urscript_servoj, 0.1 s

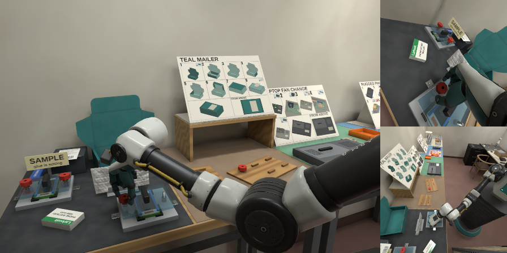R joints 42 -2 68 -9 -73 12, 657 -237 57, 0 0 -100, 98 -19 0, 27, tips 15 18 125, 15 76 126, 7 43 74, -10 40 66, -22 39 59. Torso joints 372. Base. Camera 197 208 427, 47 -84 -27, -88 -48 -1
servoj([0.7412, -0.0288, 1.1894, -0.1572, -1.2738, 0.2019])
rq_move(183)
set_thumb([0.015, 0.018, 0.125])
set_index([0.015, 0.076, 0.126])
set_middle([0.007, 0.043, 0.074])
set_ring([-0.010, 0.040, 0.066])
set_little([-0.022, 0.039, 0.059])
set_torso([0.372])
set_base([0.000, 0.000, 0.0000])

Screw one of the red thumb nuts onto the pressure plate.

servoj([0.7612, 0.0536, 1.2014, 0.1579, -1.3039, -0.1875])
rq_move(184)
set_middle([0.006, 0.043, 0.073])
set_little([-0.021, 0.039, 0.059])
set_base([0.000, 0.000, -0.0006])
